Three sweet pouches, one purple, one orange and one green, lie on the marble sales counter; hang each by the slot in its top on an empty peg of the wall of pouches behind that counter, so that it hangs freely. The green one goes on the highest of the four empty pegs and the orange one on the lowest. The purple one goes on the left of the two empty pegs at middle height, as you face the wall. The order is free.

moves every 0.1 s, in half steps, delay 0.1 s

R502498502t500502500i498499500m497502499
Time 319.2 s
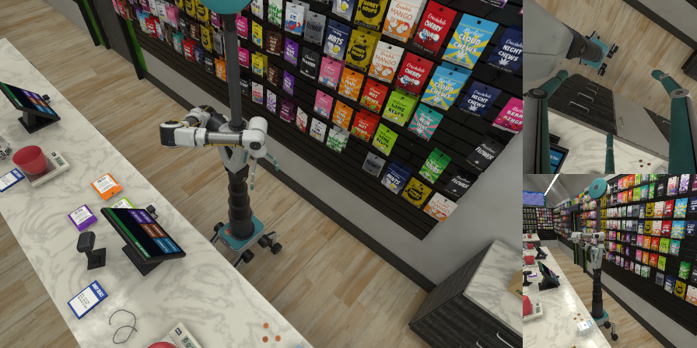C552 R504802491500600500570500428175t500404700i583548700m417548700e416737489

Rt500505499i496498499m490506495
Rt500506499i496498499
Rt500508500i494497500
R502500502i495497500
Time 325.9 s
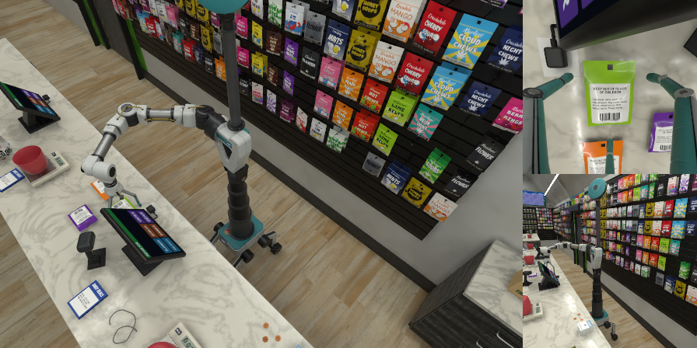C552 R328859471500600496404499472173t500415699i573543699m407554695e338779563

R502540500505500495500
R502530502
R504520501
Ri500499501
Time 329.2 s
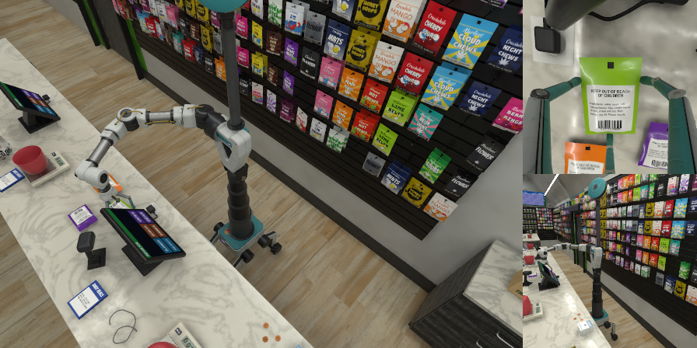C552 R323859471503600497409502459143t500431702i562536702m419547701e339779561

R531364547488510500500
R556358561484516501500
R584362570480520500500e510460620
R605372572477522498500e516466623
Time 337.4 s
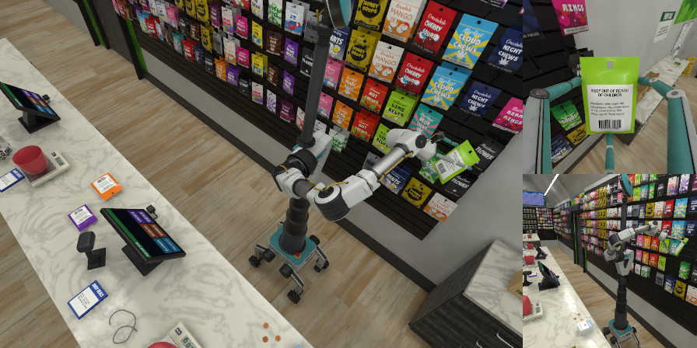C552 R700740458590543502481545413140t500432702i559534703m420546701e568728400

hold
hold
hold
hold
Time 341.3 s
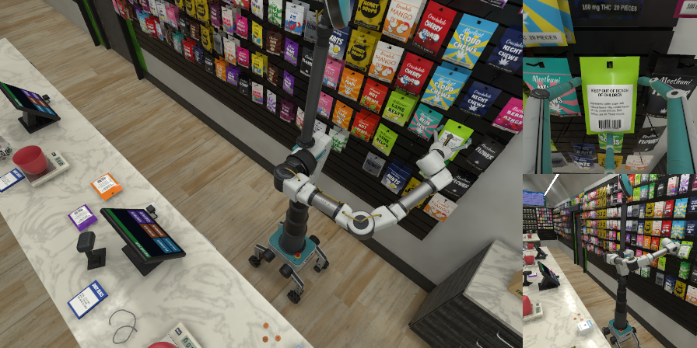C552 R721755504567522571556549433139t500432702i559534703m420546701e608781407

hold
R501498508503500495500
hold
hold
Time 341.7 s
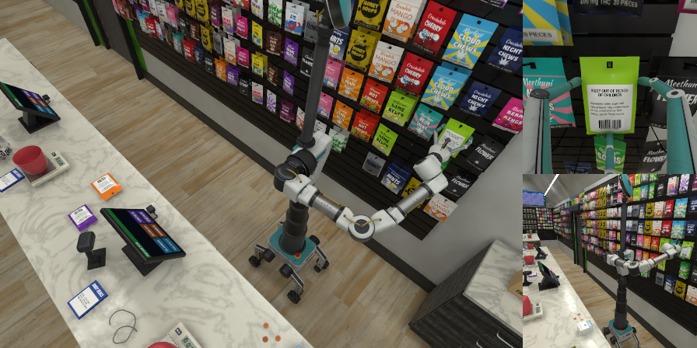C552 R723756507568512572559549436139t500432702i559534703m420546701e609786408

hold
Rt500497500i505503499m495503498
Rt500498500i506504499m493504497
Ri507504499m493504497
Rt500496500i505503499m493504497
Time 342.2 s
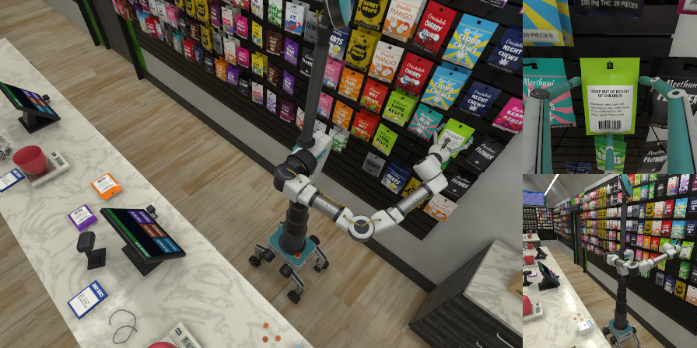C552 R723756507568512572559549436149t500430702i564537702m415549699e609787408

Ri503502500
Rt500493499i504502500m495503498
Rt500492498i505503499m497502498
Rt500492498i505503498
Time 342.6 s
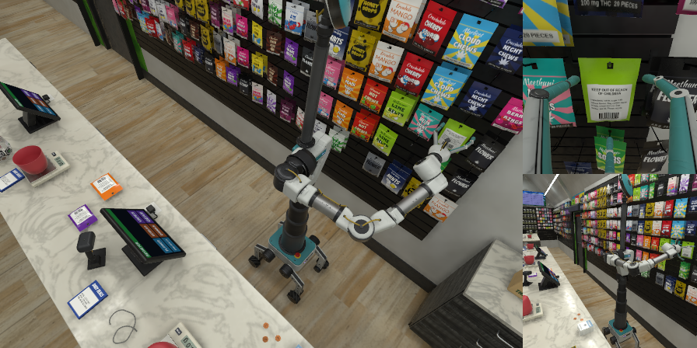C552 R723756506568512572559549436162t500424702i569540702m408553696e609786408

Rt500493498
Rt500496499
hold
Rt500499500
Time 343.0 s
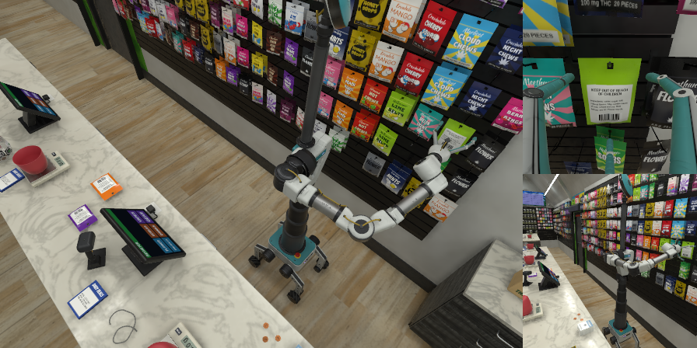C552 R723756506568512572559549436172t500416699i574542700m407554695e609786408

hold
hold
hold
hold
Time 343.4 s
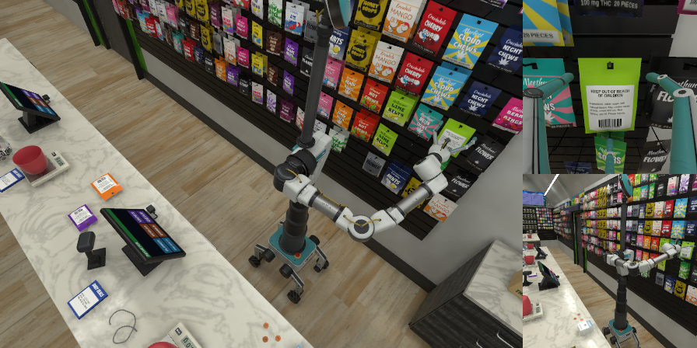C552 R723756506568512572559549436172t500415699i574542700m407554695e609786408

hold
R479498484
R456498459498502502500
R428498428493506516500
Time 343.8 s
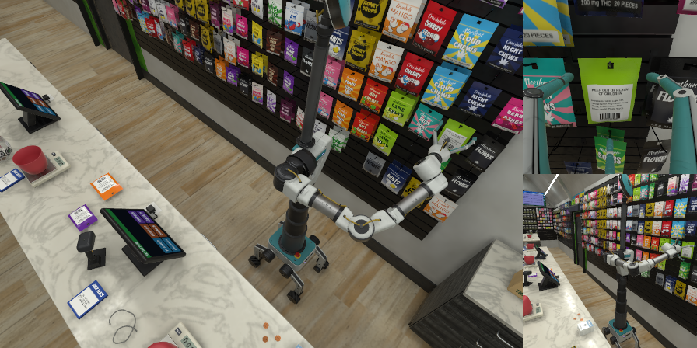C552 R722756505568512572559549436172t500415699i574542700m407554695e606787405

R409498415483512530500e408412419
R405504414477518543500
R409512423472524548500
R419522435470528550500
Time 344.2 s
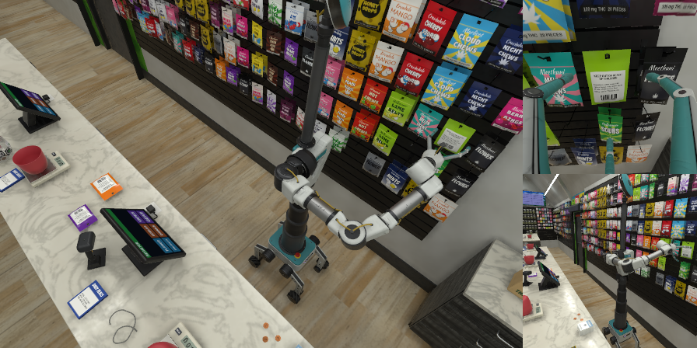C552 R708758490570529565545552428172t500415699i574543700m407554695e591770393

R427526444469530550500
R431532447470534548500
R434532449470538546500
R431534447467540543500
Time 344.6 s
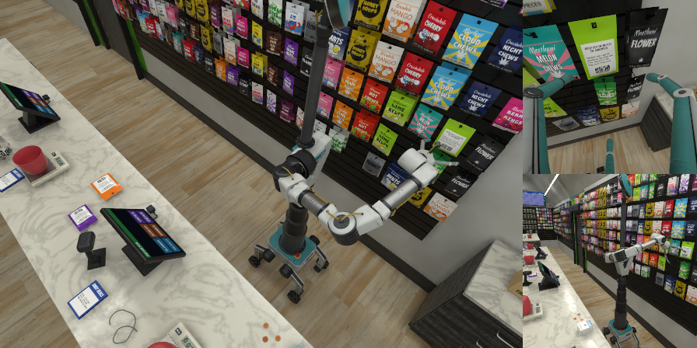C552 R695764478568558545516548414172t500415699i574543700m407554695e581750393

R430534448466542539500
R427538444466544535500e457410530
R424542441465544531500e459418532
R424544441468542526500e460434526
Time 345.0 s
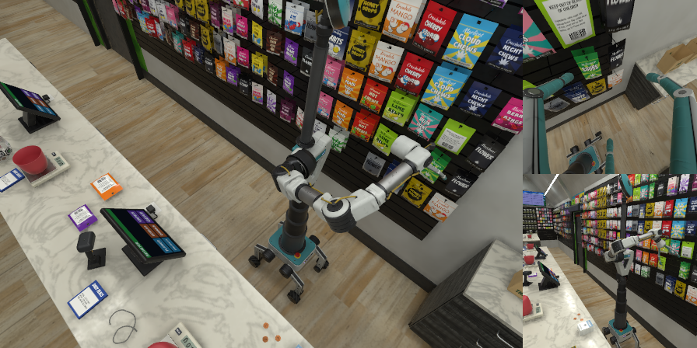C552 R682772467560578516485531406172t500415699i574543700m407554695e574734398

R429540446473536521500e464452517
R452528462482524513500
hold
R493504495
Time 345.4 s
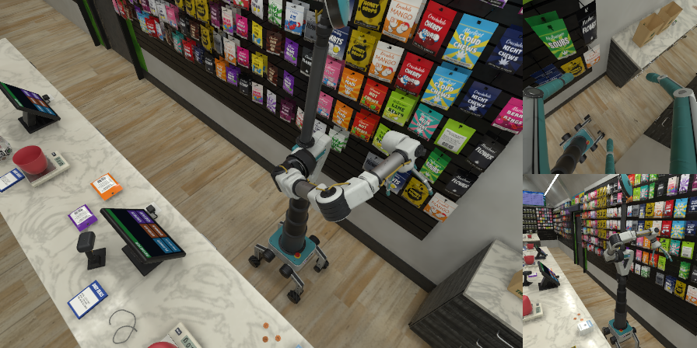C552 R671779456553585494465515408172t500415699i574543700m407554695e569728400

hold
hold
hold
hold
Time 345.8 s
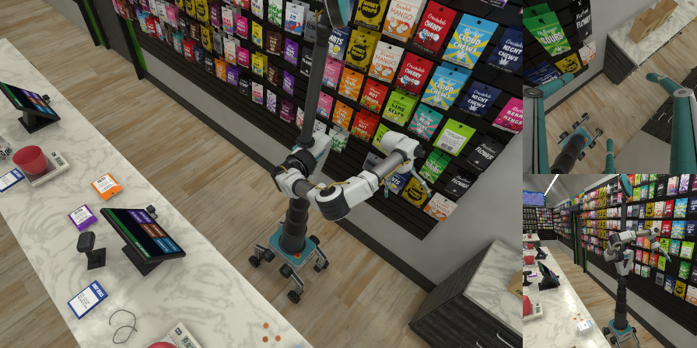C552 R671779455552585493464514408172t500415699i574543700m407554695e569728401

hold
hold
hold
hold
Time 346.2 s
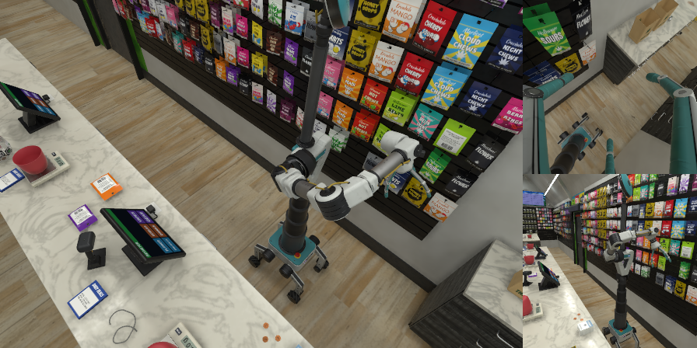C552 R671779455552585493464514408172t500415699i574543700m407554695e569728401

hold
B497498498
B493495495
B488491491
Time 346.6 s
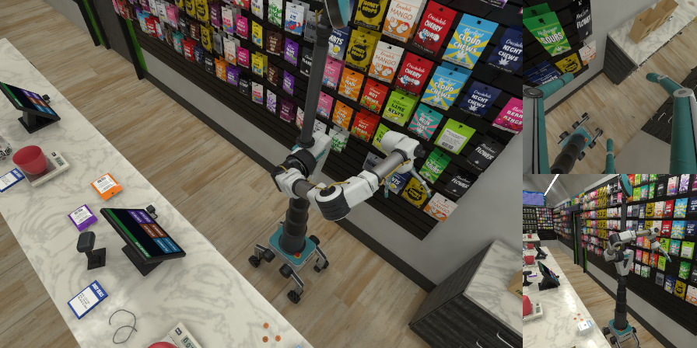C552 R670780455552585493464514408172t500415699i574543700m407554695e567728401

B484487487
B479483484
B474480481
B470477477
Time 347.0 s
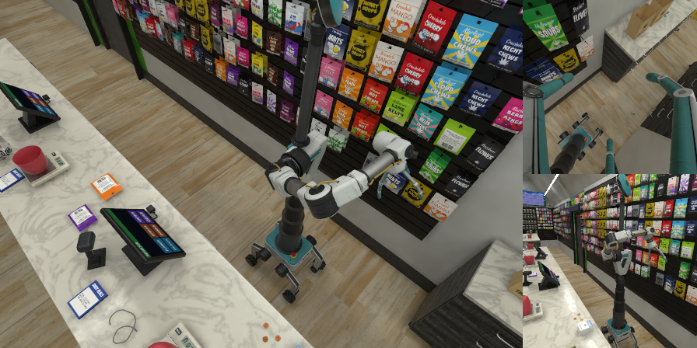C552 R659780452551585490460514409172t500415699i574543700m407554695e552728401

B466474473
B461471471
B457469468
B454466465
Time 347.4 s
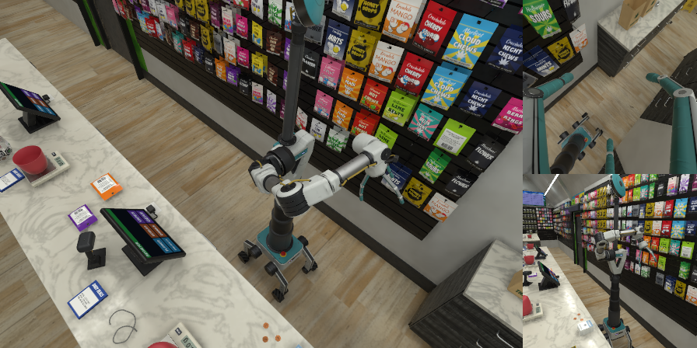C552 R636780447550585487453514413172t500415699i574543700m407554695e523728405

B451464463
B448461461
B445460459
B442458457
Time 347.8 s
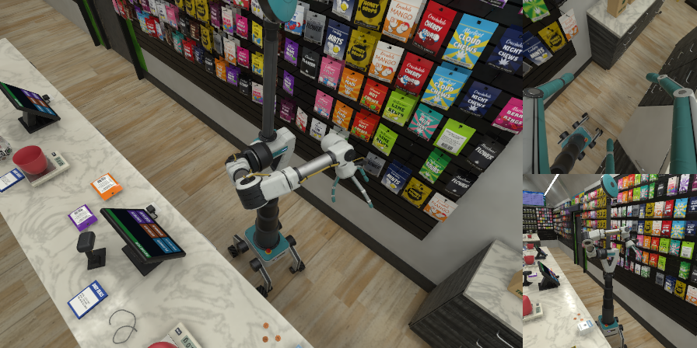C552 R603779443549585481444514418172t500415699i574543700m407554695e486728414

B440457455
B439456454
B438455453
B437455452
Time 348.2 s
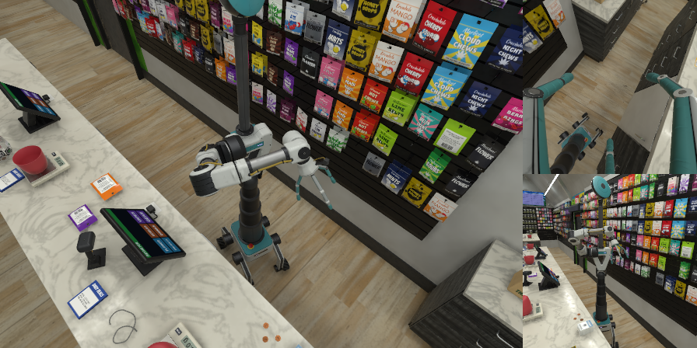C552 R563779443546585475434514426172t500415699i574543700m407554695e443728429

B436454452
B436454452
B437454453
B438455453
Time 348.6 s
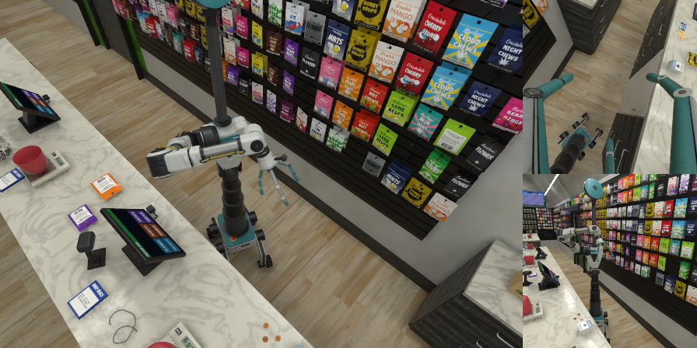C552 R522779448542585469424514436172t500415699i574543700m407554695e402728451

B439456454
B440457455
B442458457
R505498505 B444459458
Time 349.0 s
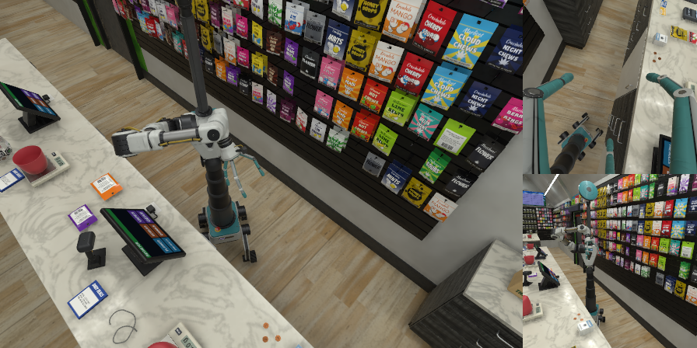C552 R483779459538585464417514446172t500415699i574543700m407554695e365728477

B447461460
B450463462
B454466465
B457468467
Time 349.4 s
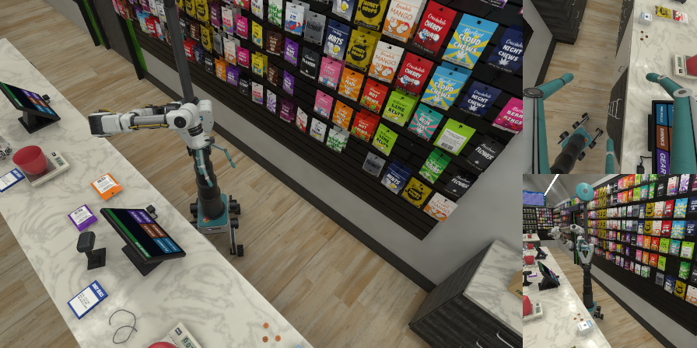C552 R451779472534585460411514456172t500415699i574543700m407554695e337728503

B460471470
B464473473
B469476476
B474480479
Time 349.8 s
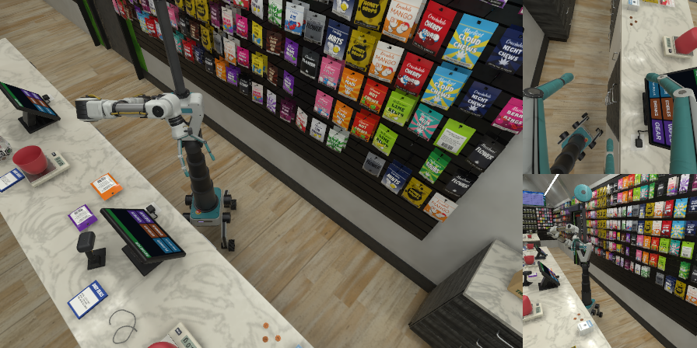C552 R429779485530585457408514464172t500415699i574543700m407554695e319728523

B478483483
B482487487
B487490490
B492494494
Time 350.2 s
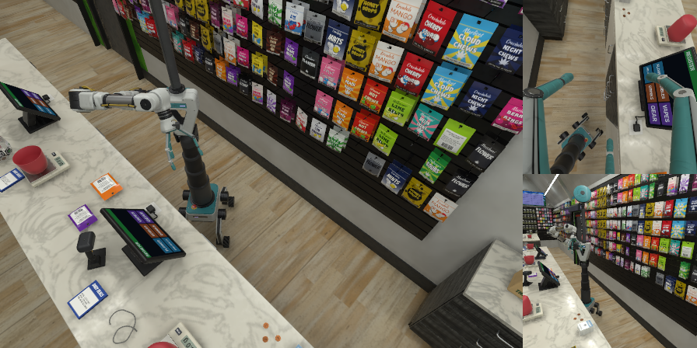C552 R417779492528585456406514468172t500415699i574543700m407554695e310728534

hold
hold
hold
hold
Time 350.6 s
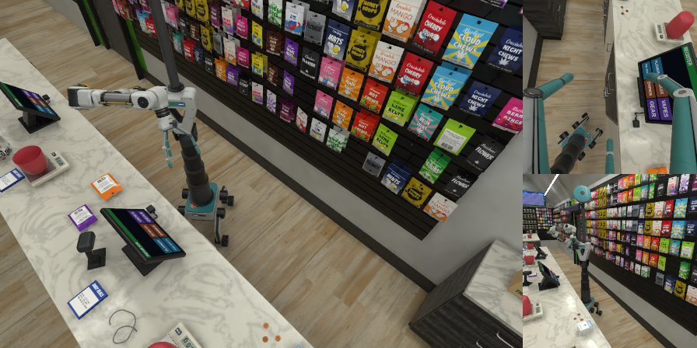C552 R415779493528585456406514469172t500415699i574543700m407554695e309728536

hold
hold
hold
hold
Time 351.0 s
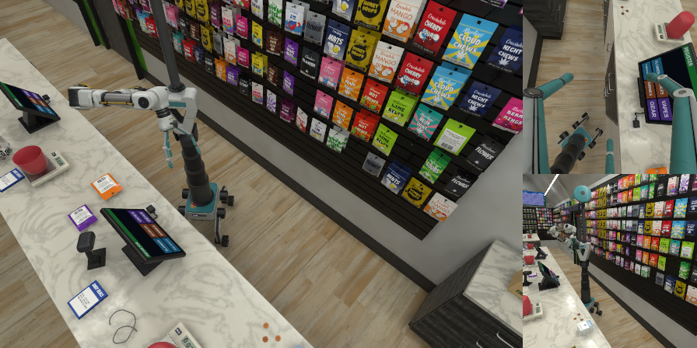C552 R415779493527585455406514469172t500415699i574543700m407554695e308728536

hold
R476514513498500500500
R445532524
R409552537496500501500
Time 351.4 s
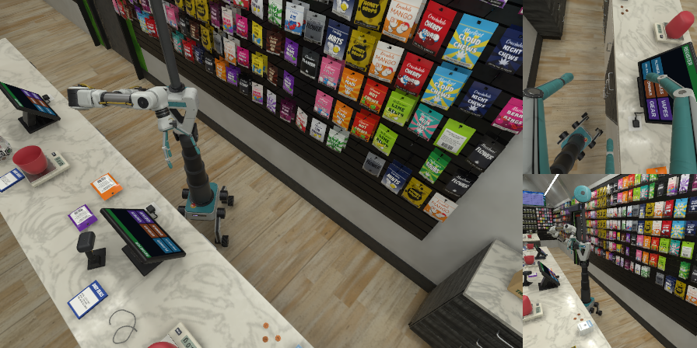C552 R412781494527585455406514469172t500415699i574543700m407554695e304729537

R386562543494502501500
R374570547494502501500e374550555
R370572548494502503500e374554566
R368568536495502505500e377562573
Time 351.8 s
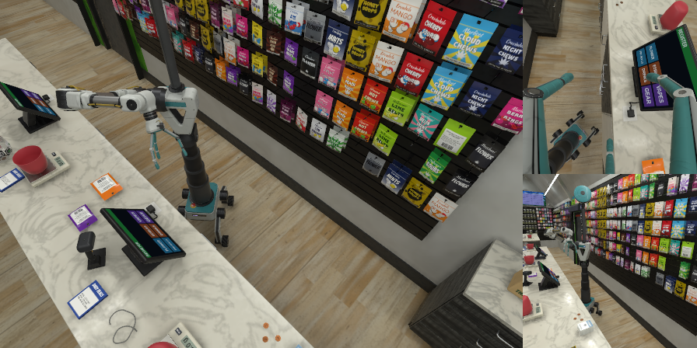C552 R391793501527583451406513469172t500415699i574543700m407554695e284737545

R365560518497502509500e382572576
R361552495498504511500e391578581
R356546481502504512500e402580585
R356546479503504514500
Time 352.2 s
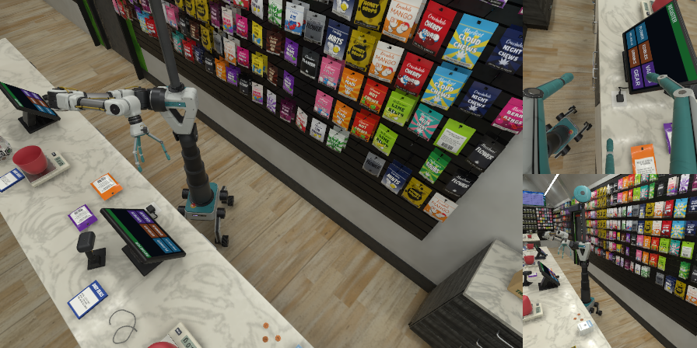C552 R367803501523583449405508470172t500415699i574543700m407554695e265749558

R357550485507504515500
R360560493507504515500
R362568499509504517500
R367578508511504518500
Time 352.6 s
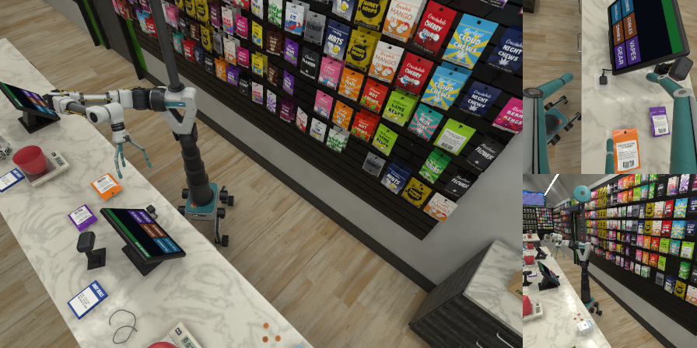C552 R342813499515587452404501472172t500415699i574543700m407554695e253762572

R374582511513504518500
R377578496516504520500e475548562
R377568472518504519500e485532539
R377552441518504519500
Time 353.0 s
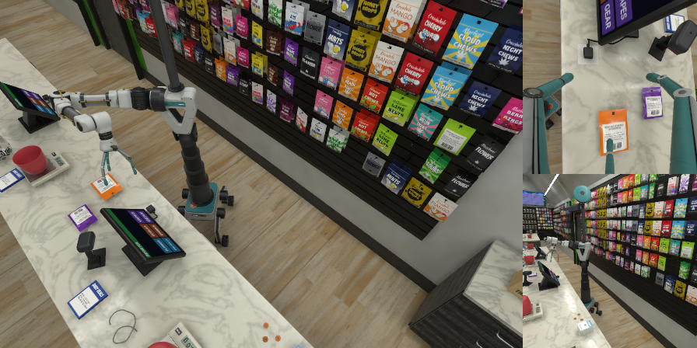C552 R319826499505591460404494474172t500415699i574543700m407554695e248771583

R380542420519504517500
R380538408517504515500
R381538406517504513500
R386546407514502512500
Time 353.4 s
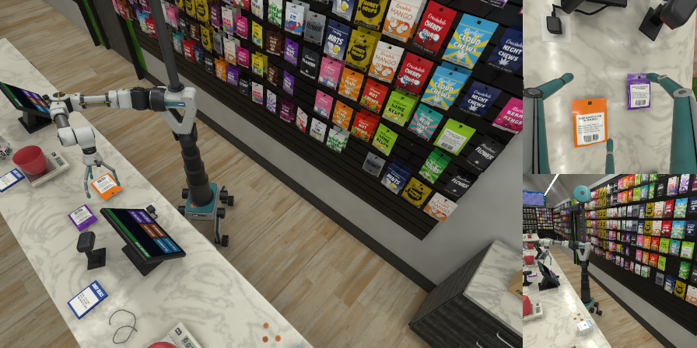C552 R298834485497596471404489474172t500415699i574543700m407554695e249772578

R392554410512502512500e517500450
R408564419510502508500e518502452
R424564430507502507500
R446558447505502505500
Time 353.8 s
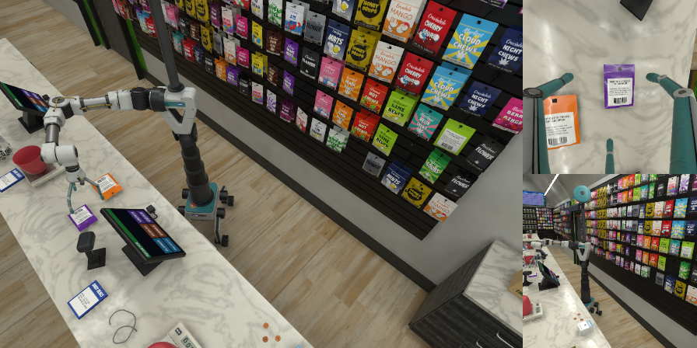C552 R280845471492597478404487474172t500415699i574543700m407554695e252772569

R463546462
R480528479
R493512493498500502500
hold
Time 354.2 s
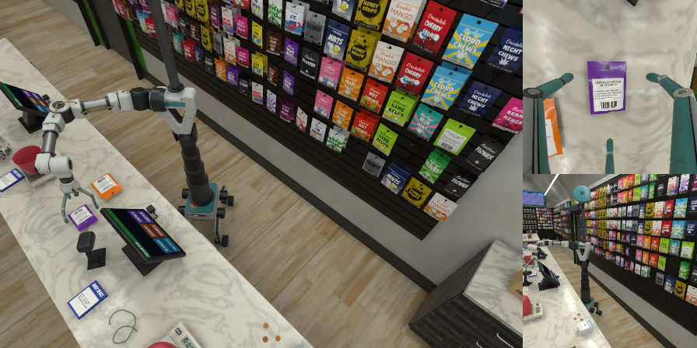C552 R275851466490597480404485475172t500415699i574543700m407554695e254773565

R505496503
hold
hold
hold
hold
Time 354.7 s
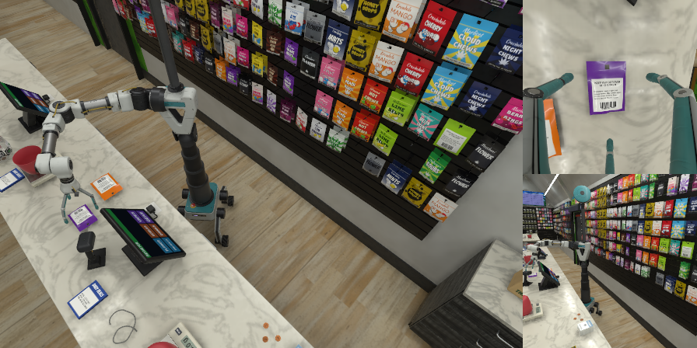C552 R275851466490597479404485475172t500415699i574543700m407554695e254773565

hold
R502496502
hold
R502494502
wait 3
R500512498509500496500
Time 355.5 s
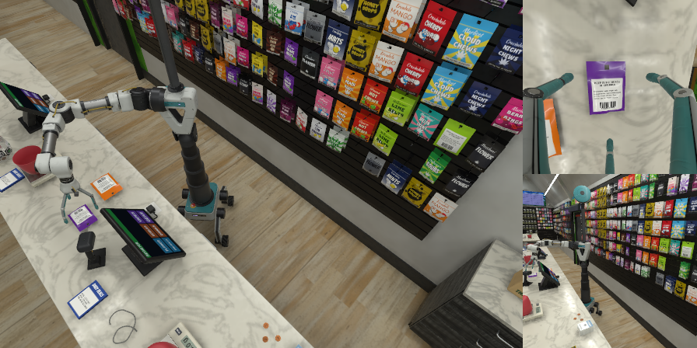C552 R275851466490597479404485475172t500415699i574543700m407554695e254773565

R497526492521498490500
R494540489530498486500
R494544487530498486500
R495546493525498489500
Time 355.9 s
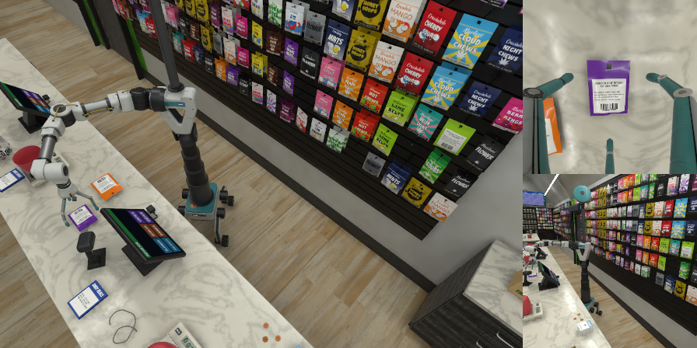C552 R274857465497600493404495472172t500415699i574543700m407554695e258775557

R498546498515500493500
R500540502
R503532504
R505518503
